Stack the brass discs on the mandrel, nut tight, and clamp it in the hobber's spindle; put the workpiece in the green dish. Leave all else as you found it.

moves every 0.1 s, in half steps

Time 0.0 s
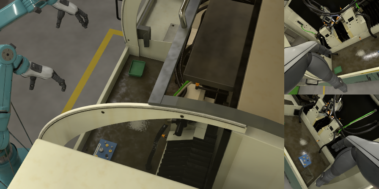C552 R411775472500600500600500505096t515488623i521606624m504606625e373773416 L423776557500600500400500495096t515512623i521394624m504394625e372778601

hold
Lm500502500
Li498500500m500519499
Li496500500m500544485
Li495500500m501555462
Lm502541456
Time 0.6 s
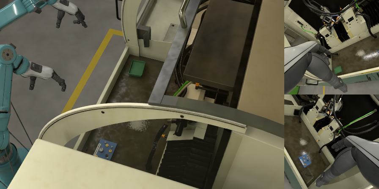C552 R411775472500600500600500505096t515488623i521606624m504606625e373773416 L423776557500600500400500495076t515512623i517395624m505448599e372778601

Li498500500m502517469
hold
Lm500501494
Lm500500496
R500506500 L500506500m500500497
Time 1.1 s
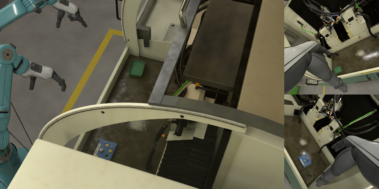C552 R410775472500600500600500505096t515488623i521606624m504606625e373773416 L423776557500600500400500495072t515512623i516395624m506456575e372778601

R503520500e501518498 L503520500e503518502
R503536500e506534499 L504538501e506536502
R504550501e508546499 L504550501e508546506
R503554500e508548493 L503554500e507546511
R500552500e506544492 L500552500e507544511
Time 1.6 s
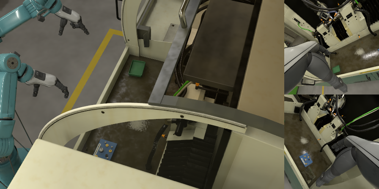C552 R411787472500600500600500505096t515488623i521606624m504606625e374782415 L424788557500600500400500495072t515512623i516394624m506456575e373788602

R498544499e507538495 L497542500e507538508
R500536500e505532497 L497534500e505532507
R499530502e504528498 L498532499e503528505
R497524500e504526501 L497524500e504524501
R496510499e503516502 Le501512498
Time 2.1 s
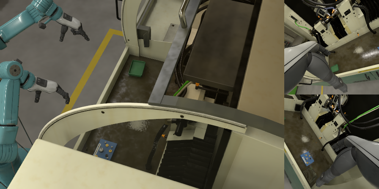C552 R411795472500600500600500505096t515488623i521606624m504606625e376791414 L423796557500600500400500495072t515512623i516394624m506456575e375796604

L497500500
hold
hold
hold
R501496508508504503500t500502501i500498501m500497500e494492498 L501514493502500501500t500497501i500502501e498500503
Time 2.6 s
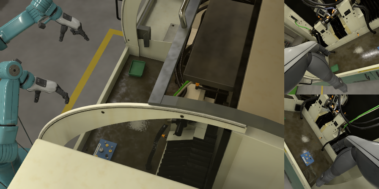C552 R411795472500600501600500505096t515488623i521606624m504606625e376792414 L423796557500600500400500495072t515512623i516395624m506456575e375797604

R500488520518508506500t500504501i500495501m500495500e488482499 L496530482503502502500t500492501i500508501e494498508
R496474535530514511500m500495500e486472505 L489552471505504504500t500489501i500511501e490498513
R495466549540520516500t500506501i500494500m500495500e484466510 L487570462505506504500t500489500i500512500e490496515
R493458568546530523500t500506500i500495500m500495500e483454522 L484584452505506504500t500490497i500513491e490494510
R490454581547538527500t500505500i500495500m500495500e488452539 L481592447505508504500t500489492i500514485e496492502
